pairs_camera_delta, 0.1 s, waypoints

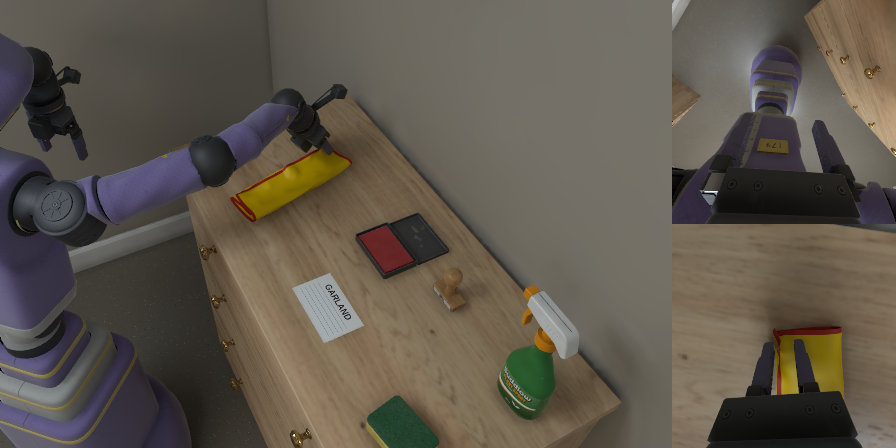R -28 -168 1330, 35 32 88, 70 53 -48, 22. L -509 -141 1158, -2 67 74, 95 23 -19, 68. Camera 1756, 1 -67 -74

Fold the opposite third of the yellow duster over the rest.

R: position x=-18 y=-9 z=+16 rotation rx=+0.3 ry=+0.2 rz=+0.0 grip=+4 | L: position x=+0 y=+0 z=+0 rotation rx=+0.0 ry=+0.1 rz=-0.1
